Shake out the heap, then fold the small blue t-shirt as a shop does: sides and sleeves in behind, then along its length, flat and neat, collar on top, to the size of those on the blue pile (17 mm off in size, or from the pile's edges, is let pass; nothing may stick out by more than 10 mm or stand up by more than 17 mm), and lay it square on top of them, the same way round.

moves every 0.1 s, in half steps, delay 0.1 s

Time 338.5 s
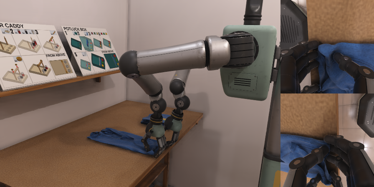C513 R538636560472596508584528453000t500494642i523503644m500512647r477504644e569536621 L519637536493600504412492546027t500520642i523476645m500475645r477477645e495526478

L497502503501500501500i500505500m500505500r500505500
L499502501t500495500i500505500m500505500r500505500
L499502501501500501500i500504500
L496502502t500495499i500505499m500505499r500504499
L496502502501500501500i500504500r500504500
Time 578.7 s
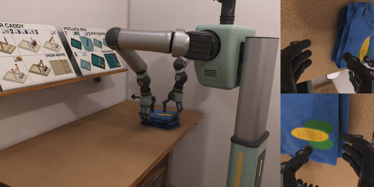C513 R552618637480597510586523454060t500461645i523538647m500538646r477538646e602512683 L517616615518593533543463582064t500542645i523460647m500460647r477460647e474506537

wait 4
L500498500
hold
hold
hold
R503500500
R506502503503500506500
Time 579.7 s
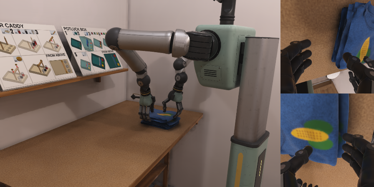C513 R552618637480597510586523454060t500461645i523538647m500538646r477538646e602512683 L516616616518593533543463582064t500542645i523460647m500460647r477460647e474506537

R510504504505500510500
R513504504505500510500t500502500i500499500m500499500r500499500
R513504504505500510500t500505500i500497500m500497500r500497500
R513504504506500508500t500501500i500499500m500499500r500499500
R509504503505500510500
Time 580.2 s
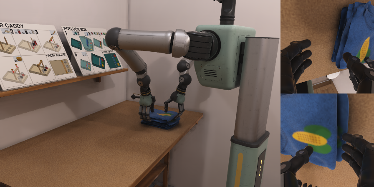C513 R554620638473595514584530455058t500462645i523537647m500537646r477537646e606515684 L516616616518593533543463582064t500542645i523460647m500460647r477460647e474506537

R509504503506500511500t500499500i500499500m500499500r500499500
R510506504507500512500e521510506
R510506504508498515500e534514505
R510504504509500517500t500501500e550530508
R508504500508500515500
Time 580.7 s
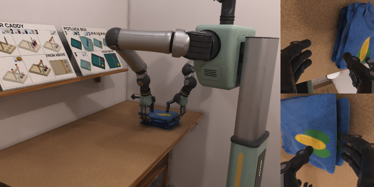C513 R556622640461590520580543458056t500462645i523536647m500536646r477536647e613518686 L516616616518593533543463582064t500542645i523460647m500460647r477460647e474506537

R506504500506500514500t500505500i500498500m500498500r500498500
R503504500506500511500t500502500
R500504497505500510500t500505500i500495500m500494500r500494500e535520497
R497504497505500510500t500505500i500495500m500495500e535520500
R499502499506500508500t500506500i500494500m500495500r500495500e530518500
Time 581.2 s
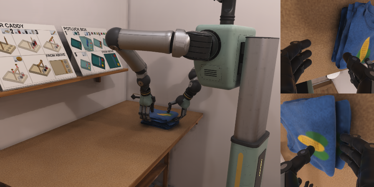C513 R556623641453585524575553460051t500465645i523534647m500534646r477534647e624525687 L516616616518593533543463582064t500542645i523460647m500460647r477460647e474506537

R499500499504500507500t500508500i500495500m500493500r500495500e524514498
R497502500503500506500t500506500i500494500r500494500e520508502
R497504500t500507500i500492500m500493500r500492500e513508501
R499502499t500505500i500495500m500495500r500495500e511510500
R499502499t500507500i500493500m500493500r500493500e513512498
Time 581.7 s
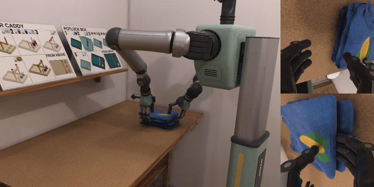C513 R556624641449581527572558462033t500474645i523525647m500525646r477525647e630528686 L517616616518593533543463582064t500542645i523460647m500460647r477460647e474506537

R499504499i500494500r500494500e511510500
R501504499t500508500i500492500m500493500r500492500e504506498
R503502497t500505500i500495500r500495500e501504499
R503502497499500499500t500505500i500495500m500495500r500495500
Rt500505500i500495500m500495500r500495500
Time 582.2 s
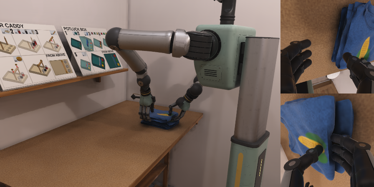C513 R556625641449581527572558462016t500483645i523515647m500516647r477515647e632531686 L517616616518593533543463582064t500542645i523460647m500460647r477460647e474506537

Rt500505500i500495500m500495500r500495500
Rt500505500i500495500m500495500r500495500
Rt500505500i500495500m500495500r500495500
Rt500506500i500495500m500495500r500495500
Rt500506500i500494500m500494500r500494500
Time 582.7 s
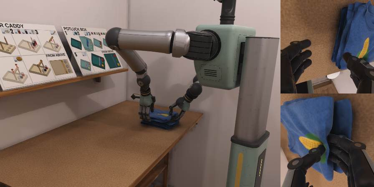C513 R556625641449582527572557462004t500488646i523508647m500510647r477508647e632531686 L516616616518593533543463582064t500542645i523460647m500460647r477460647e474506537

Rt500507499i500494499m500493499r500494499
Rt500502499i500494500m500492499r500494500
Rt500508497i500497499m500494498r500497499
Rt500514494i500495498m500491496r500495498
Rt500520491i500493496m500489495r500493496
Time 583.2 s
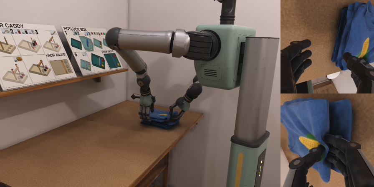C513 R556625641449582527572557462003t500488647i523503647m500509649r477503647e632531686 L516616616518593533543463582064t500542645i523460647m500460647r477460647e474506537

hold
Rt500517492
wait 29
Ri500497499
Rt500515493
Rt500514493m500487495r500498499
Ri500498499
hold
hold
hold
Rm500488495
hold
R501502499t500513494
hold
hold
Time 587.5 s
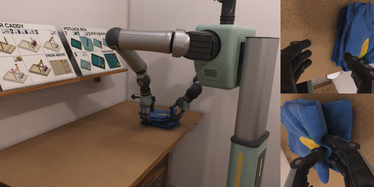C513 R556625641449582527572557462002t500492646i523499645m500511649r477499645e632531686 L516616616518593533543463582064t500542645i523460647m500460647r477460647e474506537

hold
R503500497
R506498497501500499500
R508498497504500498500
R510500495504500498500
R510500493504500498500
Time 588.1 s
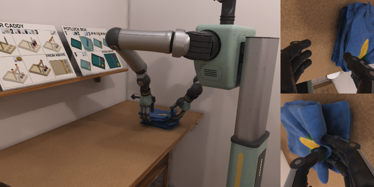C513 R557626641450582528573557463002t500492646i523499645m500511649r477499645e632531686 L516616616518593533543463582064t500542645i523460647m500460647r477460647e474506537

R511498491504500498500
R511498494504500498500
R511500494504500498500
R508500494504500498500
R507500496
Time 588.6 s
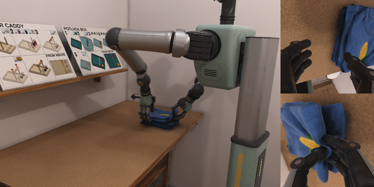C513 R559626640451582531574558465002t500492646i523499645m500511649r477499645e631532686 L516616616518593533543463582064t500542645i523460647m500460647r477460647e474506537

R506500497501500499500
R504500498
hold
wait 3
R503500497
R506498497
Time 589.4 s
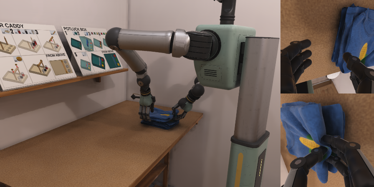C513 R560626640452582532574557465002t500492646i523499645m500511649r477499645e631533685 L516616616518593533543463582064t500542645i523460647m500460647r477460647e474506537

R507498496
R508500494501500499500
R508500494
R510500495503500500500
R507500496
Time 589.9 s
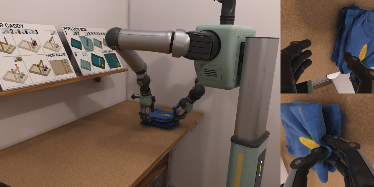C513 R561626639453582532575557465002t500492646i523499645m500511649r477499645e631533685 L516616616518593533543463582064t500542645i523460647m500460647r477460647e474506537

R504500496
R507500496
hold
L503498497
hold
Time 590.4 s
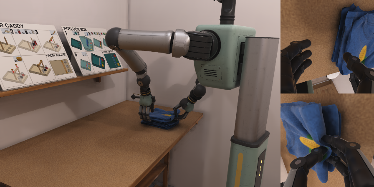C513 R562625638452581533575557466002t500492646i523499645m500511649r477499645e627531686 L516616616518593533543463582064t500542645i523460647m500460647r477460647e474506537

hold
R497500489499498499500t500511495i500499499m500489496r500499500
R494500489496498496500t500505497i500504500m500493497r500504501
R499500499494500495500t500501499i500506501m500495498r500506501e576570475
R497498503494500495500t500496499i500510501m500499498r500510501e553568467
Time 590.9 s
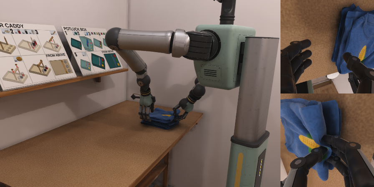C513 R561626637453582532575556466002t500492646i523500645m500511649r477500645e633537684 L516616616518593533543463582064t500542645i523460647m500460647r477460647e474506537

R496496507496502493500t500500499i500505501m500495498r500505501e527568465
R498496511497502492500t500497499i500505500m500498497r500505500e506552473
R497496509i500502500r500502500e491528483
R496496504500500497500t500495499i500505500m500502498r500505500e483514492
R497496500500502497500t500497500i500502501m500501499r500503501
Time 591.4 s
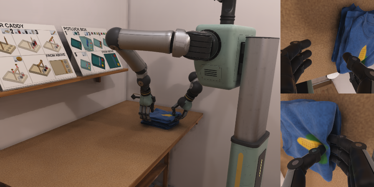C513 R560625639458587528578550463005t500488645i523509646m500510646r477509646e641551677 L517616616518593533543463582064t500542645i523460647m500460647r477460647e474506537

R499496499t500494499i500505500m500505499r500505500
R500496500501500501500t500498500i500503500m500503501r500503500
R501496499503498503500t500496500i500506500m500506501r500506500
R503494497503500506500t500498501i500503500m500503501r500503500
R503494497503500506500t500495501i500505500m500505501r500506500
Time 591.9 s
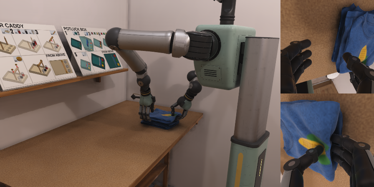C513 R560625639459587528578550463014t500483644i523515647m500515646r477515647e639552677 L517616616518593533543463582064t500542645i523460647m500460647r477460647e474506537

R501494499t500498500i500502500m500502500r500502500
R500492497t500495500i500505500m500505500r500505500
R500490497t500499500i500501500m500501500r500501500
R501490493499500499500t500496500i500504500m500504500r500504500
R503490494497500497500t500493500i500506500m500506500r500506500e480518489
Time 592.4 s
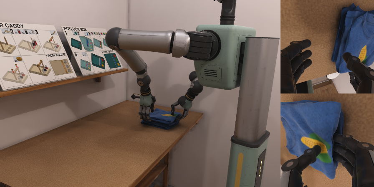C513 R560623639457585529577552464023t500479645i523520647m500520646r477520647e641551677 L517616616518593533543463582064t500542645i523460647m500460647r477460647e474506537

R503488497498500496500t500497500i500503500m500503500r500502500
R503488500498500496500t500495500i500504500m500504500r500504500e462500500
R503492500498502496500t500494500i500506500m500506500r500506500e462488508
Rt500491500i500509500m500509500r500509500e476490505
Rt500489500i500511500m500511500r500511500
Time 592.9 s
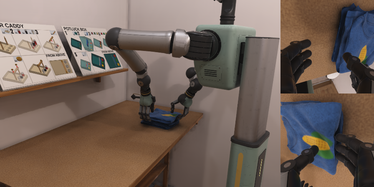C513 R561620639459587528579549462036t500472645i523526647m500526647r477526647e634553677 L517616616518593533543463582064t500542645i523460647m500460647r477460647e474506537

Rt500491500m500509500r500509500
hold
hold
R493490496500496497500m500501500e457460520
R489484500500492492500i500501500e429430532
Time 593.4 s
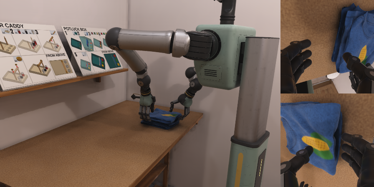C513 R561621639460587528579548462058t500462645i523537647m500537647r477537647e633552677 L517616616518593533543463582064t500542645i523460647m500460647r477460647e474506537

R487480505500492489500e437432526
R482474508498488482500e443434520
R475466512496484475500t500499500i500501500e443430517
R471470517496480475500e455430513
R469478515496476477500t500499500i500501500m500501500r500501500e469440509
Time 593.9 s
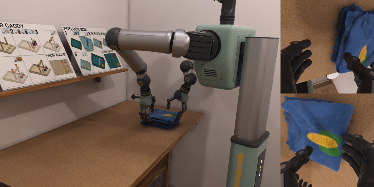C513 R557616640467592523587539469059t500461645i523537647m500538647r477538647e616534683 L517616616518593533543463582064t500542645i523460647m500460647r477460647e474506537

R468484519495472482500e488448510
R467488524494468489500t500499500i500501500e506458508
R467492529493468493500m500501500e514464508
R467494535493468493500t500499500i500501500r500501500e510464507
R467496538493466493500t500499500m500501500e504470504
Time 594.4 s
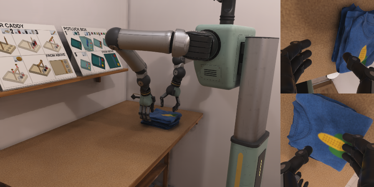C513 R548611647479597512597522494060t500460645i523538647m500538647r477538647e614521686 L517616616518593533543463582064t500542645i523460647m500460647r477460647e474506537

R467494538493466493500i500501500m500501500r500501500e503484503
R473496538493468493500t500499500e501492501
R476496538494468495500t500499500i500501500m500501500r500501500
R481498535496466493500i500501500
R487500532494466495500t500499500
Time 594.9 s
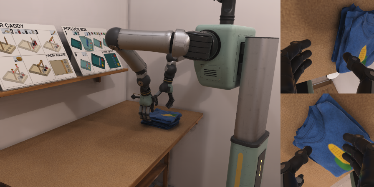C513 R540611656483599500597516520062t500460645i523539647m500539647r477539647e614515686 L516616616518593533543463582064t500542645i523460647m500460647r477460647e474506537

R492500529494468500500
R494500527496468504500
R498500517496480504500
R502500504499494501500
R501498499
